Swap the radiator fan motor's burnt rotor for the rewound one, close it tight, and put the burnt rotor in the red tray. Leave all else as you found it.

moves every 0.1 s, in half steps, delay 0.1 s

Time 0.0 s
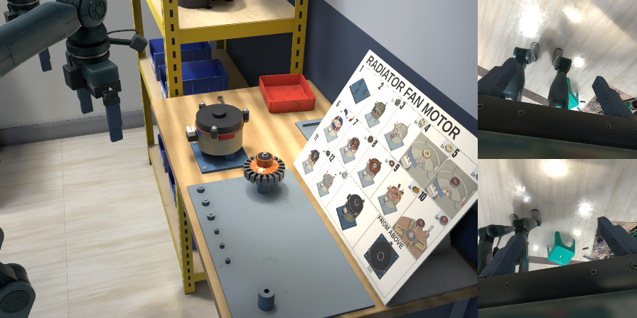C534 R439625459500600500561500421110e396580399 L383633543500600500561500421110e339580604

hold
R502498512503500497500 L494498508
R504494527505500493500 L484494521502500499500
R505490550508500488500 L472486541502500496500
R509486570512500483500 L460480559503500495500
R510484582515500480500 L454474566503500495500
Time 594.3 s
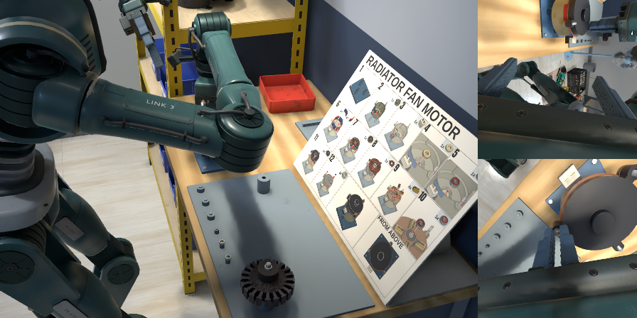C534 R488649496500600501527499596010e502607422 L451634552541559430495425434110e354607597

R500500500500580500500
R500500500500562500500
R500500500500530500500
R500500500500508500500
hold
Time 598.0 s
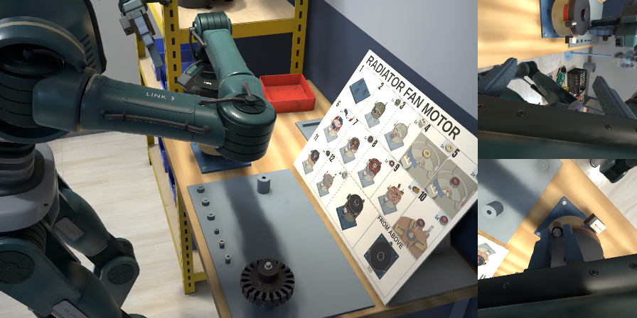C534 R488649496499600500404499530018e503603422 L451634552541559430495425434110e354607597

R502500499500438500500
R502500499500438500500
R500500500500438500500
R500500500501438502500
R500500500501438502500
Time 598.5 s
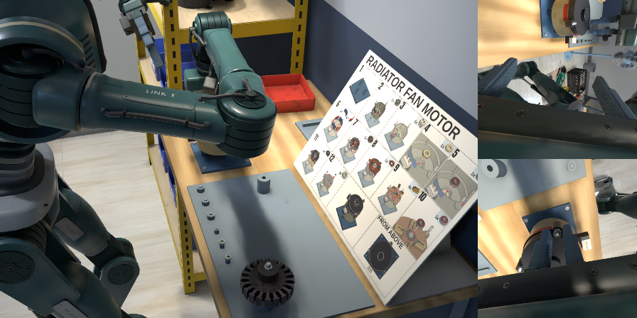C534 R488649495499600500404499472018e503601422 L451634552541559430495425434110e354607597

R500500500500438500500
R498500501500438500500
R498498501500452500500
R500498500500476500500
hold
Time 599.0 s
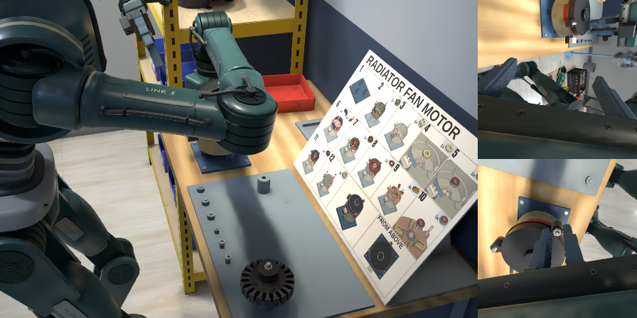C534 R488648495499600499429499429018e503600422 L451634552541559430495425434110e354607597

hold
hold
R502500499
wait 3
R499500498500500500495
hold
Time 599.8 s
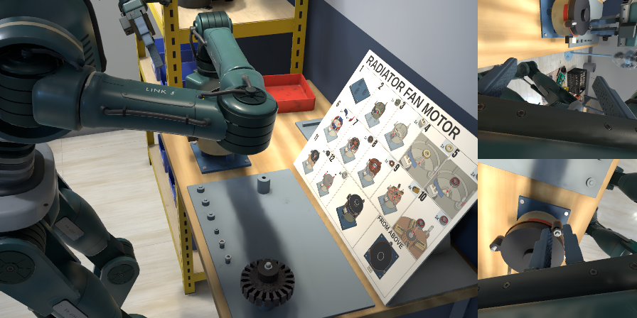C534 R488648495499600499430499429018e503599422 L451634552541559430495425434110e354607597

R500502500500500500496
hold
R500500500500500500497
hold
hold
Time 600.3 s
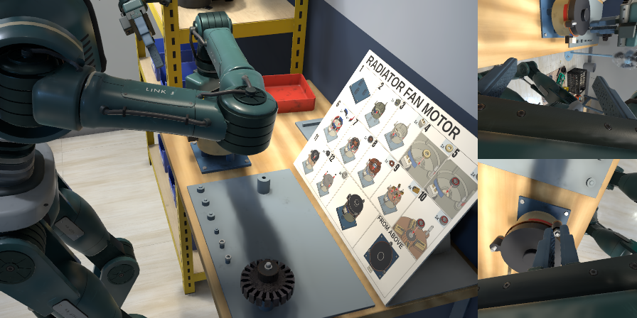C534 R488648495499600500430499429010e503599422 L451634552541559430495425434110e354607597

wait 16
R499500498500518500500
R499500498500550500500
R497500500500572500500
R498500501500580500500
R498500501498580501500
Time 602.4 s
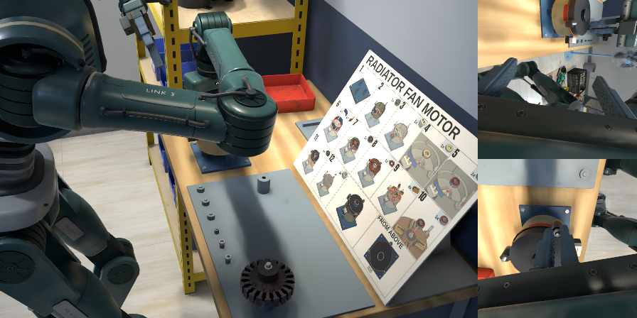C534 R488648495499600500411499454010e503600422 L451634552541559430495425434110e354607597

R498500501500580500500
R500500500500580500500
R500500500500580500500
R500500500500580500500
R498500501500580500500
